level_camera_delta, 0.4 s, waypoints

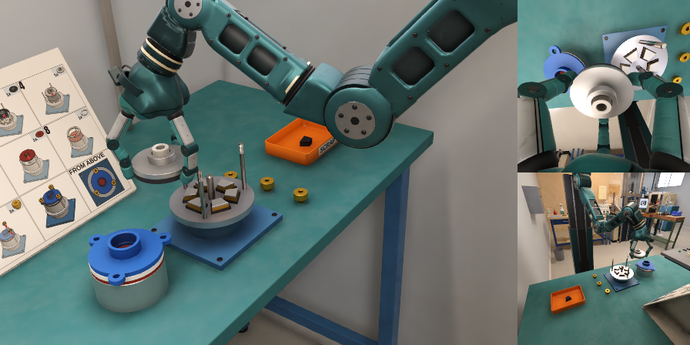R -170 462 827, -1 100 0, 96 1 27, 83, tips 0 -53 152, 42 24 152, -42 24 152. Base. Camera 1494, -3 51 86, 100 6 0

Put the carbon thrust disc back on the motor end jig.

R556496565500515500485t500513499i480488495m519489496 B500500500
